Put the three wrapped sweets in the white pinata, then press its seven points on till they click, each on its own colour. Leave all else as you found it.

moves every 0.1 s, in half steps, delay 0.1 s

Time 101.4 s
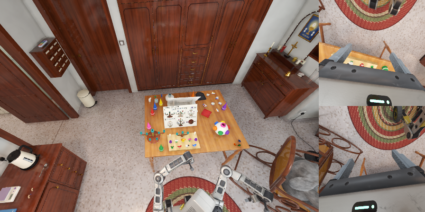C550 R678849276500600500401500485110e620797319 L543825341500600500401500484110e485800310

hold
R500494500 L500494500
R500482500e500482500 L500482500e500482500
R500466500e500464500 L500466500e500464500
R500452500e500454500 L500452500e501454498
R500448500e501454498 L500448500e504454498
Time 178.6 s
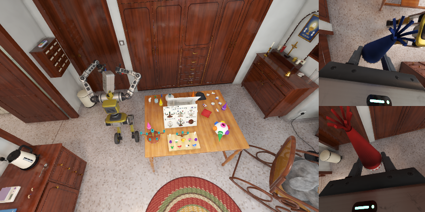C550 R342794668492571570599500511052e415772613 L282796656526597498494500400053e233768599

L501500498 B530501530
L503500499 B519500520
R504498498 L504498498 B508500509
R504498498 B503500499
B506500492
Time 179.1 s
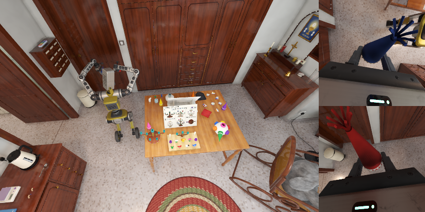C550 R333794678488571570599500517052e409772628 L275796662526597500500500400053e229768602

L502500501 B513500487
B520499481
B525499475
L502500501 B530499470
R502500501 B535499465
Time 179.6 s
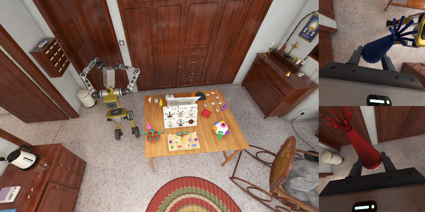C550 R340794686492570571599500511052e412772630 L281796674526597498493500400053e231768615

B540499460
B545498454
L502500501 B549498450
B553497446
B557497442
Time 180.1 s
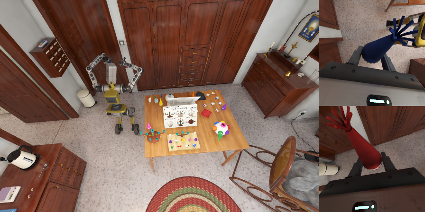C550 R359794705504570571600500494052e420772637 L298796702525597494477500403053e239768651

L502500501 B561497438
B564496435
R501500498 B566496432
B568495429
B571495427
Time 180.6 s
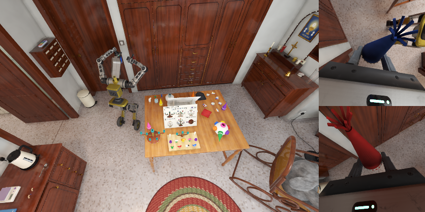C550 R392794725521570568596500471052e435772645 L332796738523597488454500411053e261768701

B573495426
R502502501 B574495425
B575495424
B575495423
B575495423
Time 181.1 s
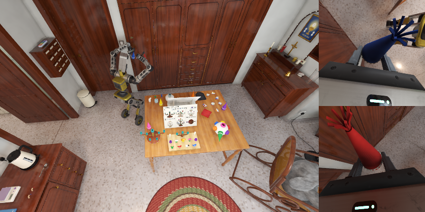C550 R439794740541570558582500443052e458772651 L387796770518597482429500429053e312768760

B574495424
B573495425
B572495426
B571495428
B568495430
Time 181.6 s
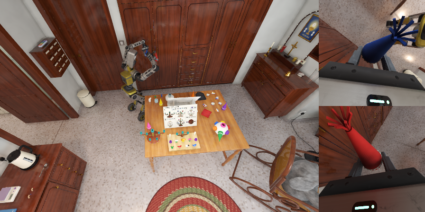C550 R484794740555570545563500422052e477772649 L442796783512597478413500452053e368768794

B565496433
B562496436
B559497440
B556497443
B552498447
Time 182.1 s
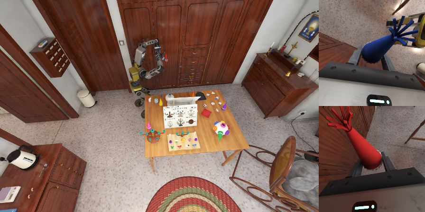C550 R521794730564571531543500410052e493772643 L490796782507597475404500473053e420768810

B547498452
B542498457
B538499461
B533499466
R499500502 L499500502 B528499472
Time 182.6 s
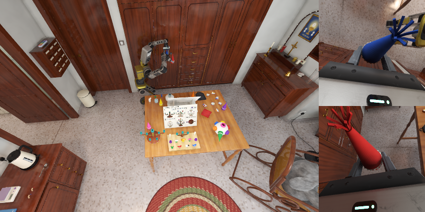C550 R544794719568571520528500404052e502772638 L521796775503597475401500489053e457768814

B522499478
B516500483
R499498502 L496500502 B511500488
hold
hold
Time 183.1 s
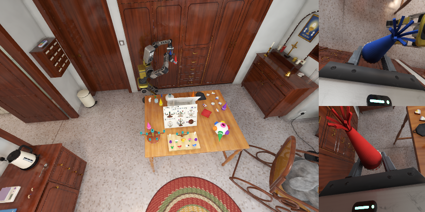C550 R552794714569571516523500403052e505772635 L532796772501597474400500494053e470768814

L498498499
hold
hold
hold
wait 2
B504500499
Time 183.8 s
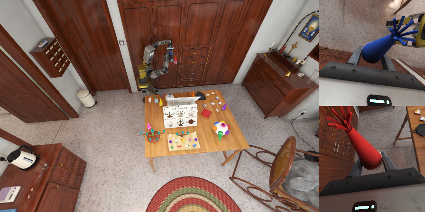C550 R551794714569570516523500403052e505772635 L532796772502597474400500494053e469768814

B510500497
B516500495
B522500493
B529500491
B535500490
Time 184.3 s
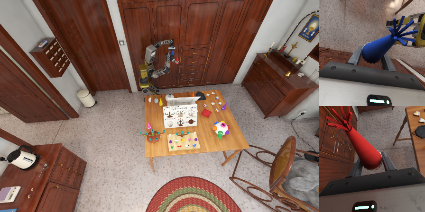C550 R558794714569570515521500402052e510772636 L540796772501597474400500496053e477768815

B540499488
B545499487
B549499485
B554499484
B558499482
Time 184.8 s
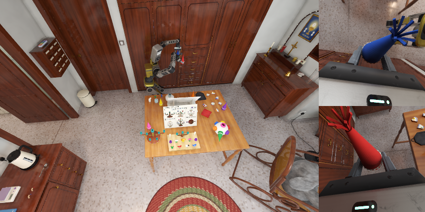C550 R581794712570570512517500401052e528772637 L565796771500597474400500501053e503768817

B562499481
B565499480
B568499480
B571499479
B573499478
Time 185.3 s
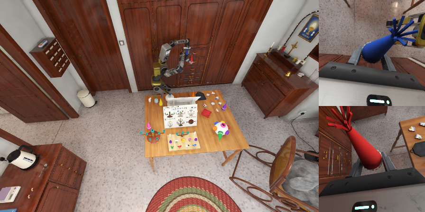C550 R614794708571570507509500400052e555772636 L603796768498597475400500508053e543768818

B574498477
B574498477
B574498478
B574499478
B574499478
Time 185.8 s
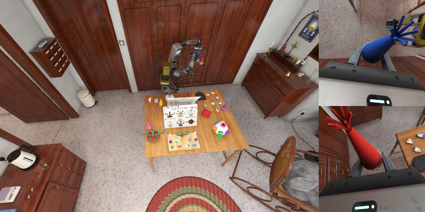C550 R656794699571571500500500400052e593772633 L650796760496597475402500517053e599768815

B573499478
B570498479
B568498479
B565499480
B562499481
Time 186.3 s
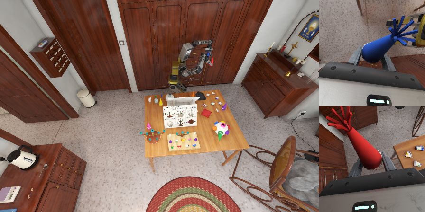C550 R691794688571571494492500400052e623772627 L689796749494597475403500525053e643768808

B558499483
B554499484
B549500485
B544500486
B539499488
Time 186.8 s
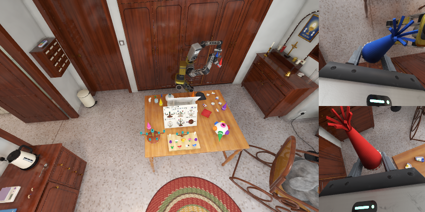C550 R714794679570571491487500401052e641772623 L716796740492597476405500530053e671768802

B534499490
B528500492
B522500493
B515500495
B509500497
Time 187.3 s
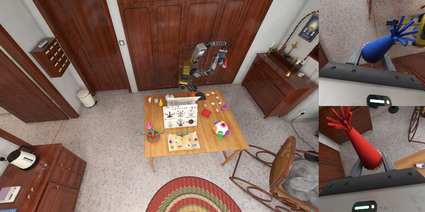C550 R728794673570571488483500401052e655772618 L733796734491597476406500534053e692768797

hold
B501500497
B501500492
B502500486
B503500480
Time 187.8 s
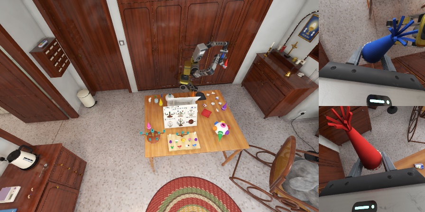C550 R728794671570570487482500402052e655772618 L734796732491597476406500535053e694768796

B503500474
B504500469
R499500497 B504500464
L501500498 B505500459
B505500454
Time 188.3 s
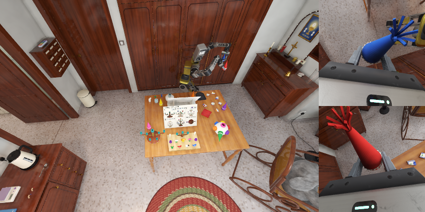C550 R723794657567570478469500405052e643772613 L736796716488597477412500547053e705768784

B506500450
B507499445
B507499441
L499500497 B507500436
B508500433
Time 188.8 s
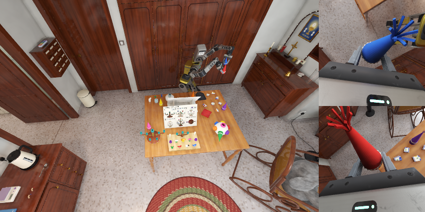C550 R710794635561571465450500413052e622772609 L735796690484597481423500564053e719768764

B508500429
B509499426
R498500499 B509499423
B509499421
B509499419
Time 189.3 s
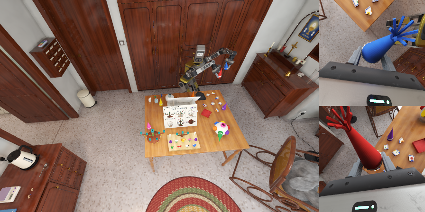C550 R686794611549571449428500431052e595772611 L726796658479597486444500583053e731768733

B510499417
B510500415
B510500414
R499500502500502500500 B510499413
B510499413
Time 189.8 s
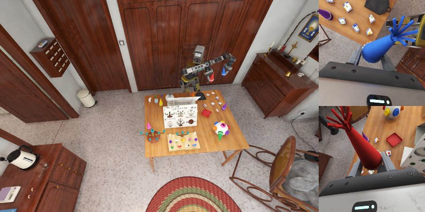C550 R657794596533570437411500454052e572772619 L708796629476597492470500595053e734768703

R498500499 L498500499 B510499413
B510499413
B510499413
B510499415
B510499417
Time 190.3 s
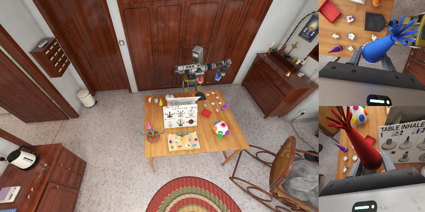C550 R618794588510570430401500485052e546772638 L677796603475597501502500600053e726768665

B509499418
B509500420
B509500423
B509499426
B508499429
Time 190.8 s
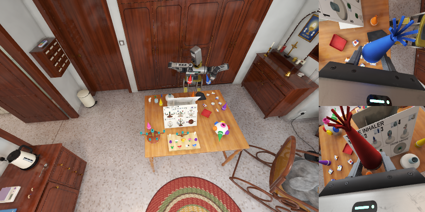C550 R583794592489570430401500515052e528772662 L644796589476597508532500595053e708768634

R500500500 B508500432
L502500501 B507500436
L503500499 B507499440
B506499444
B506500448
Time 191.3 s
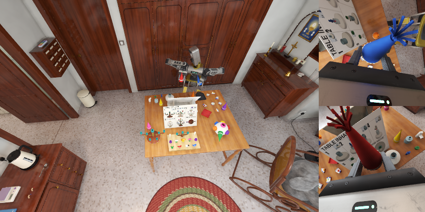C550 R554794605471570435409500540052e519772689 L612796586479597514555500583053e683768610

B505500453
R503500499 B505500459
B504500464
B504500469
L503500499 B503500474
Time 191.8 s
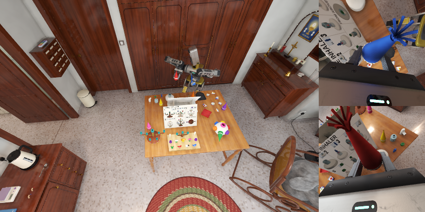C550 R541794614463570440415500553052e518772701 L596796587481597517566500575053e671768602

R500500500500498500500 B503500479
B502500485
R501500498 B501500491
hold
hold
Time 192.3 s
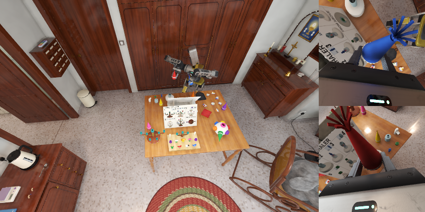C550 R536794618460570442418500557052e517772708 L589796589482597518571500571053e663768599

hold
hold
L510492478493498501500
L521484452487496502500
L531482430483492502500
L538486418478492502500
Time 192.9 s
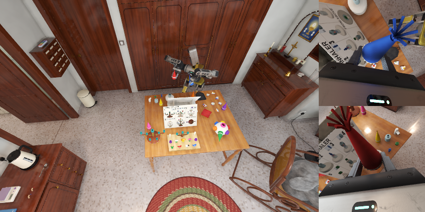C550 R536794618460570442418500557052e517772708 L591794584481597513569504572053e664768599

L543494409474490501500
L545502404472490500500
L545510401472490500500e527504497
L546518402474490501500
L547524405473490499500
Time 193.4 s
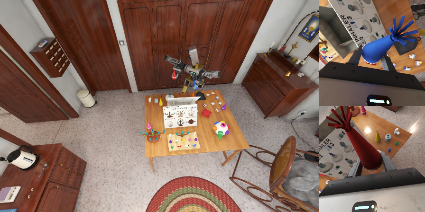C550 R536794618460570442418500557052e517772708 L603794557480597487562523575053e672770597

L548532408473490499500
L547536409475490500500
L549540410475492500500
L549544413476492498500
L549548418476492498500e530522492
